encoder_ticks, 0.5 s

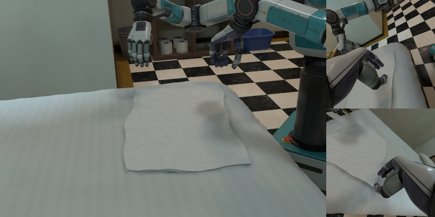R joints -3 64 49 110 91 -79 -27, 486 -478 106, 3 1 -100, 87 48 3, 27, tips 16 28 120, 21 69 122, 4 71 122, -12 74 120, -28 76 107. L joints 107 8 -77 105 93 -70 -15, 439 -182 129, 2 5 -100, 35 94 5, 27, tips 16 -28 120, 21 -70 123, 4 -71 122, -12 -74 120, -28 -76 107. Torso joints 39. Camera 1405 294 490, -72 -55 -43, -59 80 -5
2019,2776,2601,3299,3084,1144,1741,27,16,28,120,21,69,122,4,71,122,-12,74,120,-28,76,107,3263,2134,1170,3242,3111,1247,1877,27,16,-28,120,21,-70,123,4,-71,122,-12,-74,120,-28,-76,107,39

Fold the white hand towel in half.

2078,2848,2448,3158,3166,1220,1581,38,15,21,122,21,73,123,4,74,123,-12,74,120,-27,75,107,3274,1908,1055,3045,3232,1268,1567,38,15,-21,122,21,-74,123,4,-74,123,-12,-74,120,-28,-75,107,38
